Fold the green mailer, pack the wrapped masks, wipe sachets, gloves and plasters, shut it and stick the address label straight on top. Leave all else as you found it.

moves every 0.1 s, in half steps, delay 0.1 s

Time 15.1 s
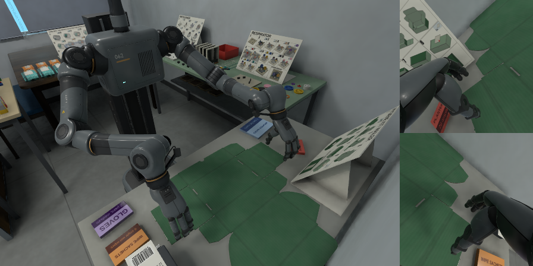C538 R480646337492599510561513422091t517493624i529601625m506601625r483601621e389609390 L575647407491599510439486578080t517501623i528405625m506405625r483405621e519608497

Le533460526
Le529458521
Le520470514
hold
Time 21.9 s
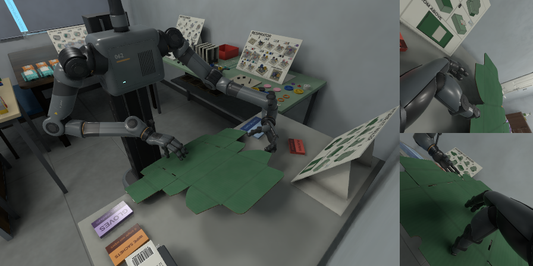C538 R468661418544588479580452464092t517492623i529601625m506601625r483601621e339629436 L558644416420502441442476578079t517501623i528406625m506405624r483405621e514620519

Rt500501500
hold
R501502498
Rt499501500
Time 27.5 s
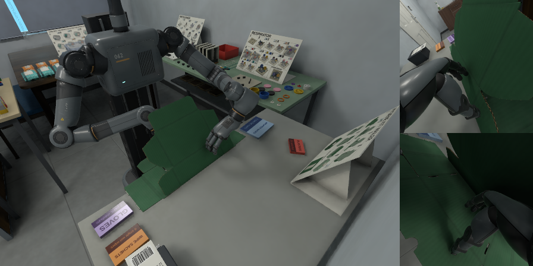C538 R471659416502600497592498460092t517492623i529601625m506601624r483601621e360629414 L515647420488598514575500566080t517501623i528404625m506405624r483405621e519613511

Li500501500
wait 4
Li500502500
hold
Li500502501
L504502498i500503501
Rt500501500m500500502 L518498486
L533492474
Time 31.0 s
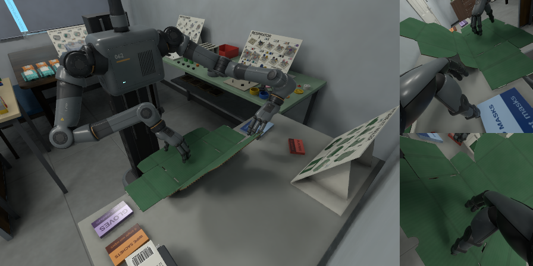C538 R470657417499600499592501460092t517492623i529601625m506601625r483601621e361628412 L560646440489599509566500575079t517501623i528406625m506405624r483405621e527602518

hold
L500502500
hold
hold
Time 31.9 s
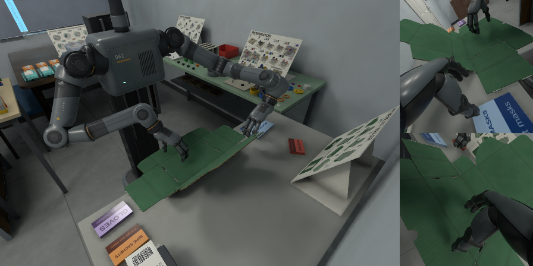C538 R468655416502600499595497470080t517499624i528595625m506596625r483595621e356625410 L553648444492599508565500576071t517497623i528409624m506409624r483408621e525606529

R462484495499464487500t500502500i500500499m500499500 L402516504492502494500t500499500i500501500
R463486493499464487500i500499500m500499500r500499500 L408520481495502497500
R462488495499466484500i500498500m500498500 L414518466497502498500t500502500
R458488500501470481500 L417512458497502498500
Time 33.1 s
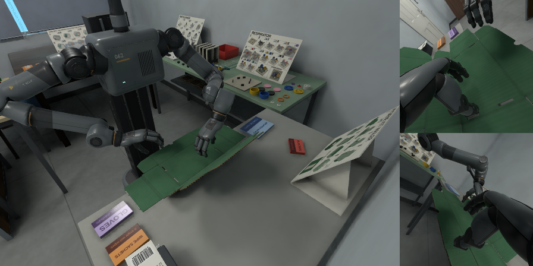C538 R444649418556582511580443518068t517505624i527589625m506589625r484590621e321582407 L501654419501600503566497575067t517495623i527411624m506411624r484411621e515619521

R474522513509502463500 L495534494
R475524514509504463500 L500520500
R478526514509504463500 L502520501m500499501
R482528512509504463500 L502526501i500500501m500498501
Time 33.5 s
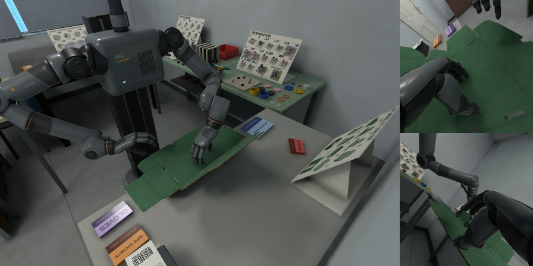C538 R438652420577563515561422514068t517505624i527589625m506589625r484590621e321586409 L498659416502600504566496575067t517495623i527411624m506412624r484411621e513620518

R497532508507506466500 Li500499501
R518534503506508470500 Lm500496501
R550522496504504481500 Li500497500m500496501
R570508491 Lm500495501
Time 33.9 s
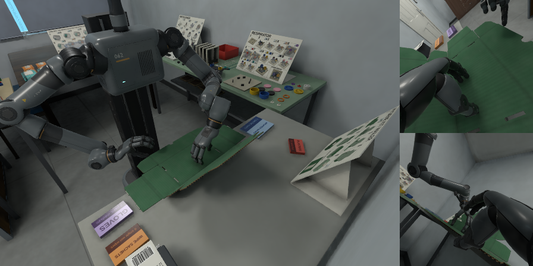C538 R437657423590542514542409508068t517505624i527589625m506589625r484590621e323601414 L498660416501600502566498575065t517495623i527413625m506413624r484411621e513621519

R552500493
R518500496 Li500496500m500494501
Li500496501
Lm500494502
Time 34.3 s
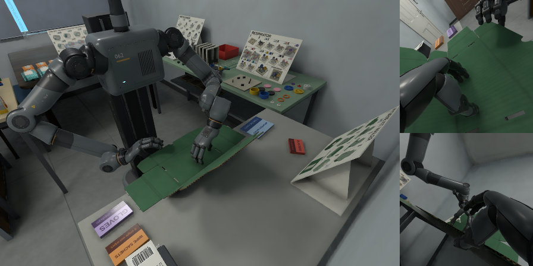C538 R447659422592537513536407507068t517505624i527589625m506589625r484590621e329608414 L498660416501600501566499575066t517495623i527412624m506413624r484411621e513621519

hold
Li500495500m500494501
R502502494
R503504492
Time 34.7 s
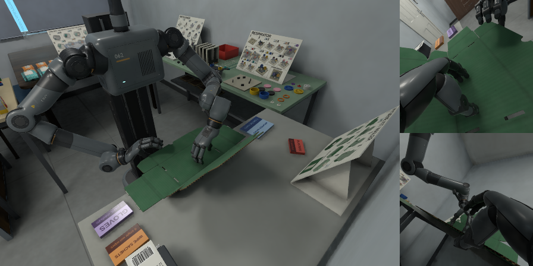C538 R447659422592537513536407507068t517505624i527589625m506589625r484590621e328608414 L498660416501600501566499575067t517495623i527412625m506412625r484411621e513621519

Lm500494501
Li501495499
hold
Li501494499
R502490497 Lm500493501
R504468498
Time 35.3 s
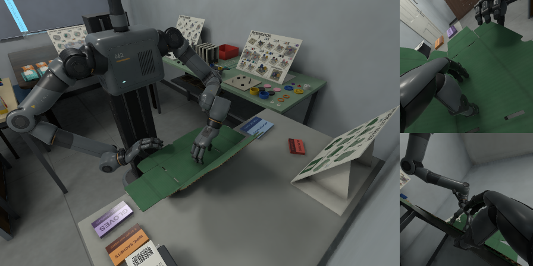C538 R447659421592537513536407507068t517505624i527589625m506589625r484590621e329608414 L498660416501600501566498575067t517495623i527412625m506411624r484411621e513621519

R508454496
R511448491 Lm500493502
R516448487
R521452481
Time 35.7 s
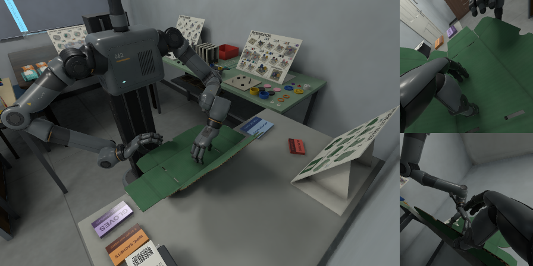C538 R448651421592537513537407506071t517501623i527589625m506589625r484590621e326604413 L498660416501600501566498575067t517495623i527411624m506411624r484411621e513621519

R526456474t500505501
R533462467500500503500t500507501
R538470463499502504500t499509501e513494478
R542478461499502509500t499511501e519496477 Li500498500m500492502
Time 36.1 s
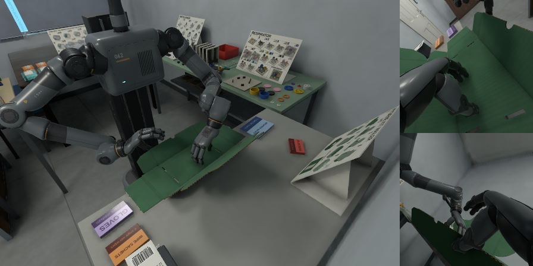C538 R453641416591538513538408506075t518498623i527589625m506589625r484590621e326601411 L498660416501600501566498575069t517495623i528408624m506411624r484411621e513621519

R548488460497500515500t499512501e519502479 Li500500501
R549496459496502519500t499513501e523506482 Li500501501
R547508457495506524500t498512500 L501524506i500502500
R547520457494508530500t497510500 Li500504500
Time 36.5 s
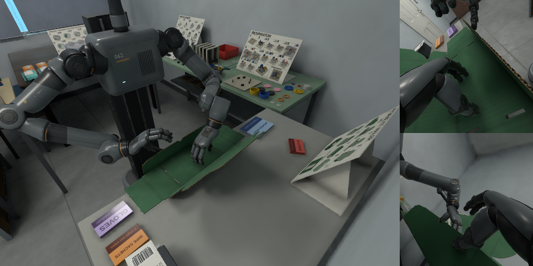C538 R462638409587548512547412507069t519503624i527589625m506589625r484590621e330601406 L499660416502600501566498575070t517495623i528406625m506411624r484411621e513621519

R541528463495510531500 Li500505500
R532526469496510527500t496503500
R519522479497508518500t496499500 Li500505500
R509514487t495497500
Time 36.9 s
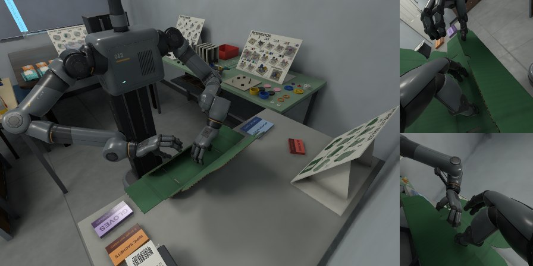C538 R469643402576565506565424506060t519512624i527589625m506589625r484590621e334606406 L499660416502600501566498576069t517495623i528408624m506411624r484411621e513621519

Rt494495500 Li500505500
Rt494493499 Li500504501m500493503
Rt493491499 Li500504501
Rt493490499
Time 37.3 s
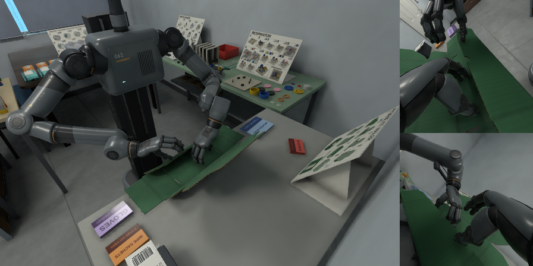C538 R470643401573568504568426504059t519513624i527589625m506589625r484590621e335608407 L499660416502600501565498576069t517495623i527410624m506410624r484411621e513621519

Rt492489499 Lm500493502
R503510492499500502500t492487499 Lm500494502
Rt492486499
R501512491t492486498 Li500501500
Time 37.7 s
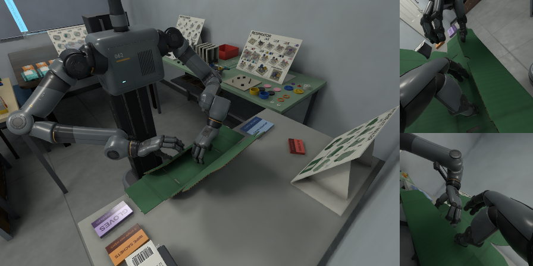C538 R470643401573568504568427504061t518511624i527589625m506589625r484590621e335609408 L499659416502600500565499576067t517495623i527413625m506410625r484411621e513621519

Rt492485498 Li500500499
Lm500495501
Rt492486498 Li500499500
Rt492486498 Li500498500
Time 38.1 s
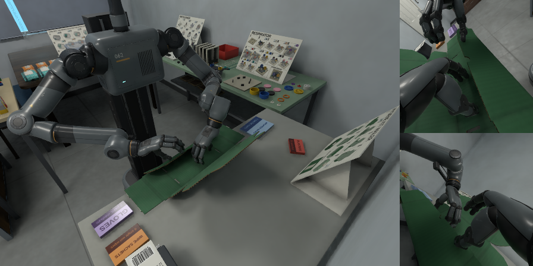C538 R470643401573568504568427504065t517507624i527589625m506589625r484590621e335609408 L499659416502600500565499576067t517495623i527413624m506410625r484411621e513621519

Rt492486498
Rt492486498 Li500498500m500496502
Rt493486497 Li500498500
R493510495507500505500 L498526503m500497502
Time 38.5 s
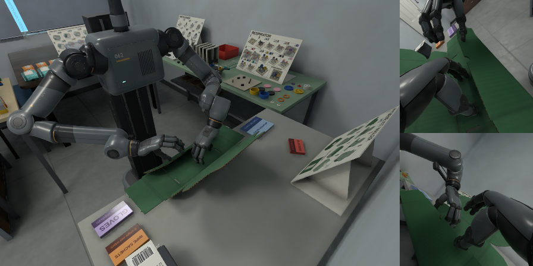C538 R470642401573568504568427504068t516505624i527589625m506589625r484590621e335609408 L499660416502600500565498576068t517495623i527413624m506409624r484411621e513621519

R479498505519500511500 Li500497500
R466492513528502512500t495491498 Lm500497502
R458490514531504512500t499498499
R454498509532504513500t501503500
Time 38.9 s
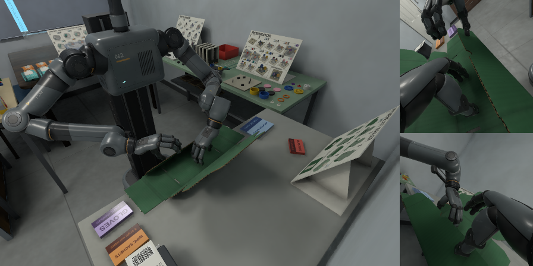C538 R467641403569571510572430497078t511494622i527589625m506589625r484590621e331605409 L499660415502600500565499576067t517495623i527412625m506411624r484411621e513621519

R456506500534504511500t503507500
R461512492534504511500t504508501
R466516489534504511500t504507502 L500526507
R472516480534506511500t503505502
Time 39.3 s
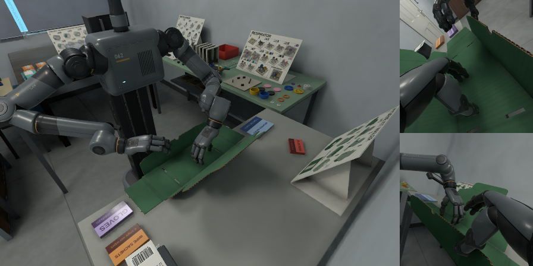C538 R456642405563573527578442476073t514500622i527589625m506589625r484590621e325593406 L499660415502600501566499576068t517495623i527411625m506411624r484411621e513621519

R477516474535506510500
R478516469533506509500
R477516467533506509500
R478518469536508508500
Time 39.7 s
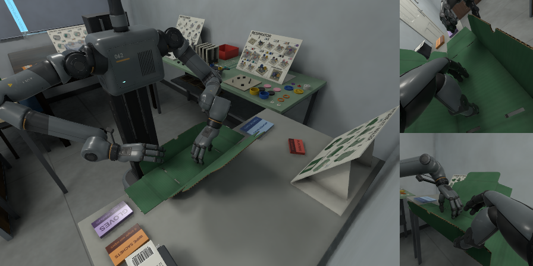C538 R451644401560569541580454462069t516504623i527589625m506589625r484590621e328578398 L499660415502600500565499576068t517495623i527411625m506410624r484411621e513621519

R478518472534508507500
R479518475533510506500 Li500499501
R482518477532512503500
R483520478533514501500 L498526506
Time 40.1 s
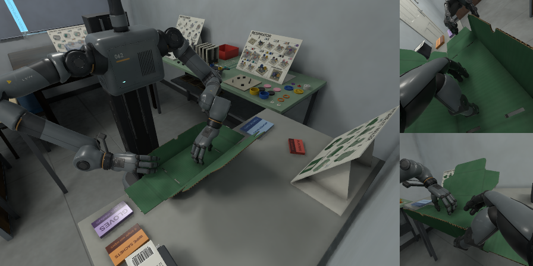C538 R445647395559559555579471445068t516504624i527589625m506589625r484590621e331573396 L499660415502600500565499576068t517495623i527411625m506411625r484411621e513621519

R483522478533514501500 Li500499500
R485522480533514501500
R487522481533514501500 Lm500496501
R489518485525512503500 Li500499499
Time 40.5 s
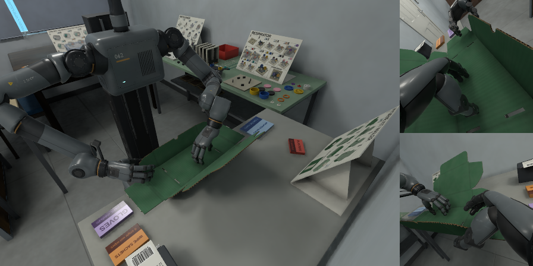C538 R441650392564547561573485434068t516504624i527589625m506589625r484590621e331575395 L499660415501600501565499576068t517495623i527411625m506411625r484411621e513621519

R496510492512506501500
hold
hold
hold
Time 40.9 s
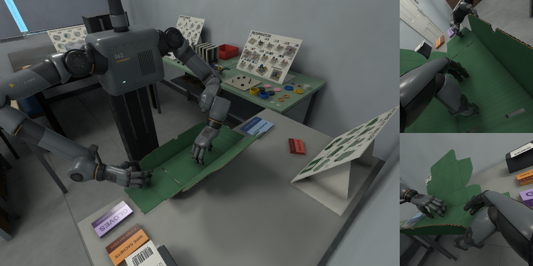C538 R440653390568538563569496428068t516504624i527589625m506589625r484590621e331576395 L499660415501600501565499576068t517495623i527411624m506411624r484411621e513621519

hold
hold
R500500500
hold
R501502498 Lm500496502
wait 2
R504462498 Li500500501
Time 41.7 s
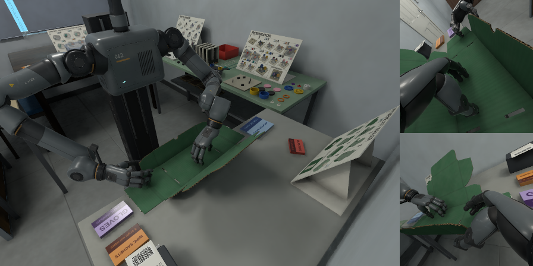C538 R439652390568538562569496428068t516504624i527589625m506589625r484590621e331576395 L499660415501600501565499576068t517495623i527411624m506411624r484411621e513621519

R505424496
R502408497
R501408498 L500526507
R500408497
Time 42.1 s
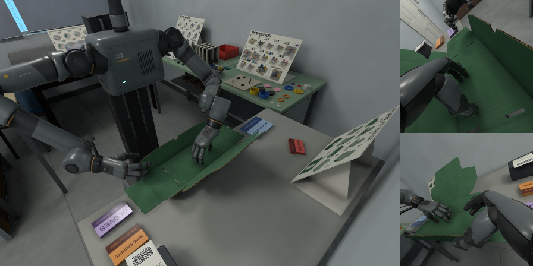C538 R440639390568538562569496427068t516504624i527589625m506589625r484590621e329565397 L499660415501600501565499576068t517495623i527411625m506411625r484411621e513621519

R499410492499500502500
R486418471487498508500
R474426450475498514500 Li500499500
R465430439470498518500
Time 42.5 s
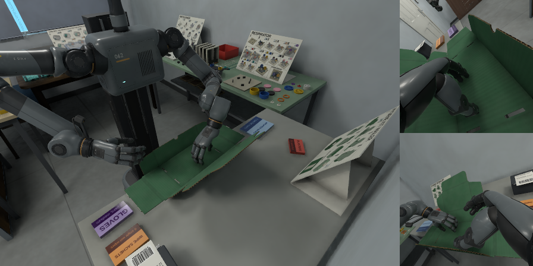C538 R439622389568540562569495428068t516504624i527589625m506589625r484590621e328547403 L499660415501600501565499576068t517495623i527411625m506411625r484411621e513621519

R465430439470496518500
R467428440472496519500e507436549
R468428441473498518500 Li500500499m500495502
R468426438471498516500
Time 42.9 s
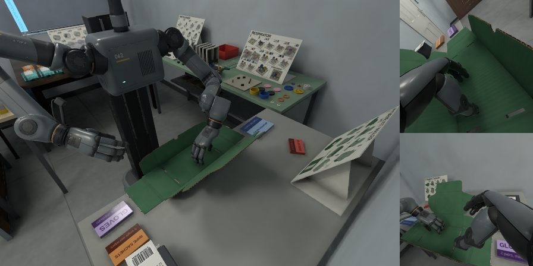C538 R430605375558565550572489431068t516504624i527589625m506589625r484590621e329531413 L499660415501600501565499576068t517495623i527411625m506411625r484411621e513621519

R468426438470498518500
R469426436470498518500e517460534
R473432442473498518500e505480523
R482458463483498510500 Li500500501m500495502
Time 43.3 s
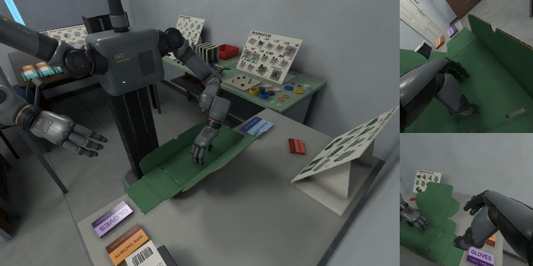C538 R422589362548581534574483435068t516504624i527589625m506589625r484590621e332520423 L499660415502600500565499576068t517495623i527411624m506411624r484411621e513621519

hold
R502502494
hold
hold
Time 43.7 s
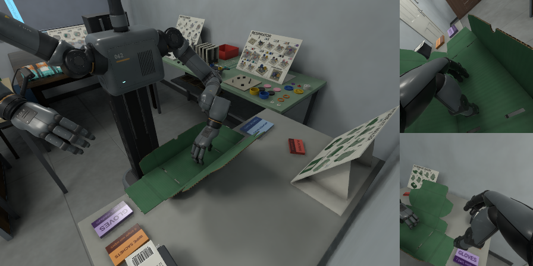C538 R419583357544586528576482437068t516504624i527589625m506589625r484590621e332519424 L499660415502600501565499576068t517495623i527411625m506411625r484411621e513621519

R505502496
R516500494497498498500
R530498492493498495500e502506487
R544496490490496493500e504508481
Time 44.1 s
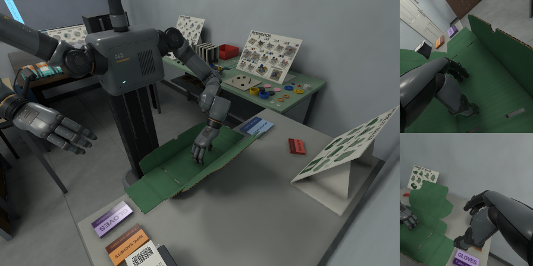C538 R422583357544586527576480438068t516504624i527589625m506589625r484590621e332519423 L499660415501600501565499576068t517495623i527411625m506411625r484411621e513621519

R555496488487496491500e504514473 Li500500499
R564492486485496487500e503520468
R569490485484498484500e501524464
R572488485483500483500e501530461
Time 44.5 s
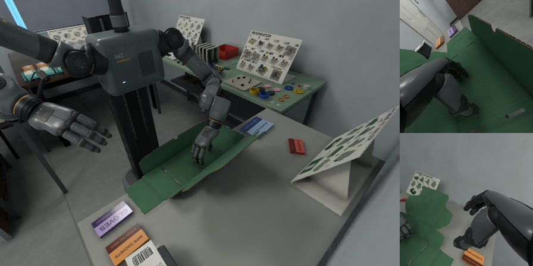C538 R432582355549585521576470442068t516504624i527589625m506589625r484590621e333522418 L499660415501600500565499576068t517495623i527411624m506411624r484411621e513621519

R572486488483502483500e499536460 Li500500501
R568486487485506487500e496544460
R559486486486508488500e493550461
R548488485491510489500e491556464
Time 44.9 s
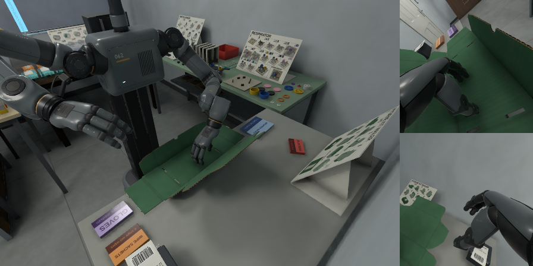C538 R447578352559580510571455446068t516504624i527589625m506589625r484590621e333529409 L499660415502600500565499576068t517495623i527411625m506411624r484411621e513621519

R533490484495512494500e488562469
R517496483498512499500e483568476
R501500481503514502500
R482512487509512509500
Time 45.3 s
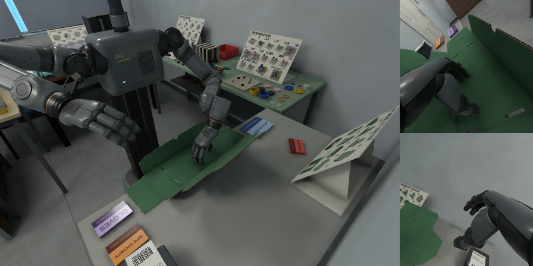C538 R454576349563578502564449442068t516504624i527589625m506589625r484590621e331541403 L499660415501600501566499576068t517495623i527411625m506411625r484411621e513621519

R465516487512510511500
R450524491515506513500
R441524500518502516500e470560515
R434524507520498517500e468546524
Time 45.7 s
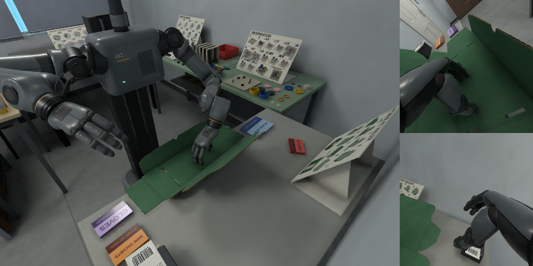C538 R445579348557582506564461434068t516504624i527589625m506589625r484590621e325556402 L499660415501600501565499576068t517495623i527411625m506411625r484411621e513621519

R434520514520494514500e473542525
R436516521516490512500e472536529 Li500500499m500494501
R439512523513488509500e475528529 Le496504495
R445508522511488508500e480520525
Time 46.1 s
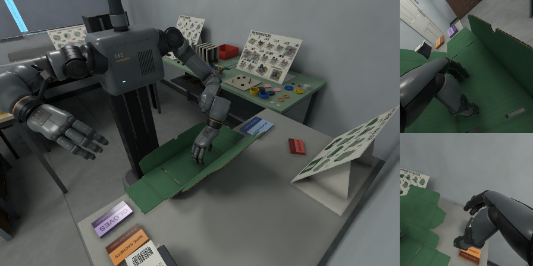C538 R432582351550585517569474432068t516504624i527589625m506589625r484590621e319566408 L499660415501600501565499576068t517495623i527411625m506411624r484411621e513621519

R453506521510490507500e485518521
R467500516507492505500e487508518
R480502511505494503500e492502511 Li500500501m500494502
R492502504
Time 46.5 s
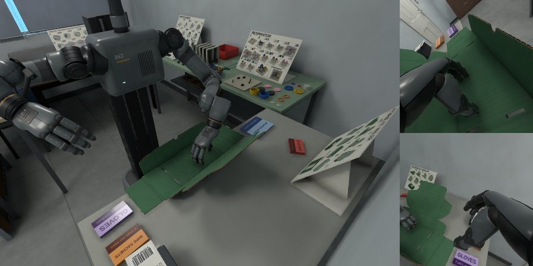C538 R420583357545585526574480436068t516504624i527589625m506589625r484590621e315571414 L499660415501600501565499576068t517495623i527411624m506411624r484411621e513622519

R498502499502498501500 Lm500495503
hold
hold
hold
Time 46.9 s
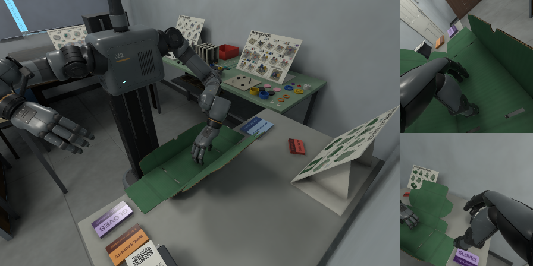C538 R419583358544586528575482437068t516504624i527589625m506589625r484590621e314571414 L499660415501600501565499576068t517495623i527411625m506411625r484411621e513621519

hold
Lm500494502
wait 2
R512540514512500494500
R522578535524500487500
R523594543528502485500
R524592542526502484500e489530522
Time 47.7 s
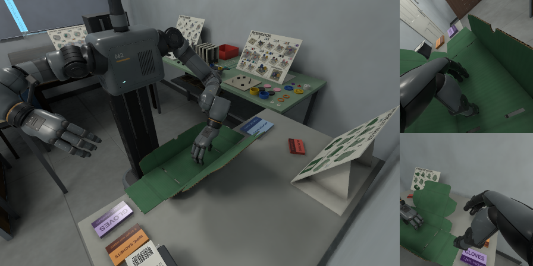C538 R421591362548581535575484436068t516504624i527589625m506589625r484590621e313574416 L499660415501600500565499576068t517495623i527411625m506411625r484411621e512621519

R526592543527502482500e497528515
R527594541529502484500e500534510
R529594542529502484500e504542508
R528594544528502485500e509550509
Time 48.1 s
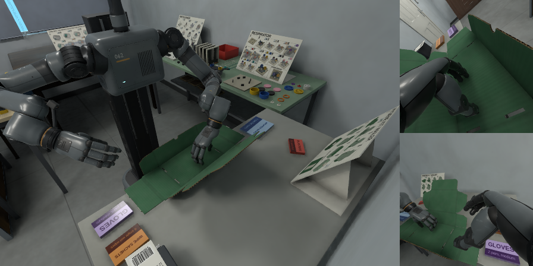C538 R426607371556568547572487432068t516504624i527589625m506589625r484590621e312581419 L499660415502600500565499576068t517495623i527411625m506411625r484411621e513621519

R527594538524500487500e511556508
R526596533520500489500e519564508
R526596526517500490500e523568509
R525596523513500492500e527568510
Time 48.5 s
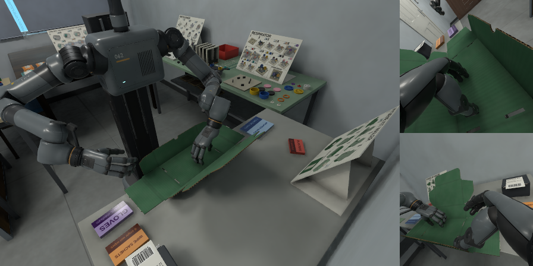C538 R433630381564549559571493430068t516504624i527589625m506589625r484590621e315594421 L499660415502600500565499576068t517495623i527411625m506411625r484411621e513621519

R527596521512500494500e531566512
R525588520512500494500
R516556512
R507520505
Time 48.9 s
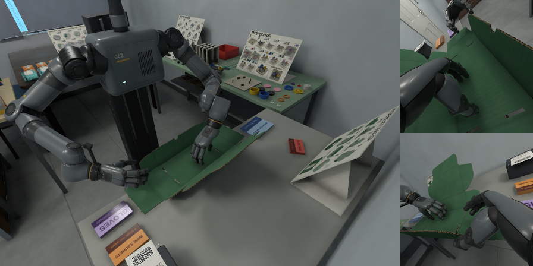C538 R438649387566539564571495430068t516504624i527589625m506589625r484590621e322609424 L499660415502600501566499576068t517495623i527411625m506411625r484411621e513621519

hold
hold
R501502496
hold
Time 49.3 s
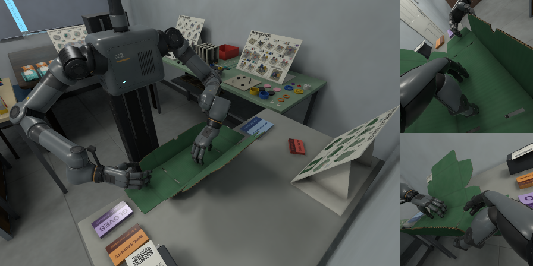C538 R439652388566539564571495429068t516504624i527589625m506589625r484590621e323610424 L499660415502600500565499576068t517495623i527411625m506411625r484411621e513621519

R516504492
R539506483
R558506477
R565502477
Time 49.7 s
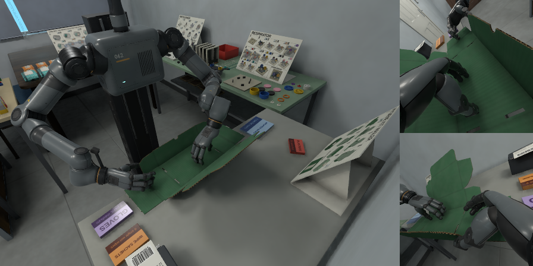C538 R444652386566539564571495430068t516504624i527589625m506589625r484590621e326611422 L499660415502600500565499576068t517495623i527411625m506411625r484411621e513621519

R565498487
R564496499
R562498517e528498468
R556498532t501502500e520494472
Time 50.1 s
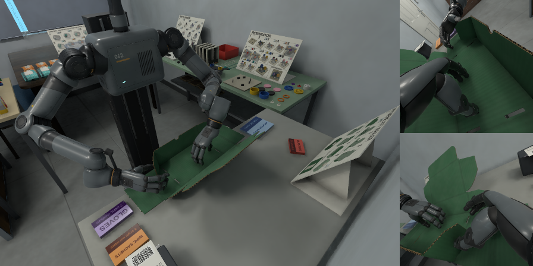C538 R458651384566538564571496430069t516503623i527589625m506589625r484590621e334614414 L499660415502600501566499576068t517495623i527411625m506411625r484411621e513621519

R526498516e506494487
R480496469e492498504
R454498430e491502509
R455500412e506506499 Li500501500
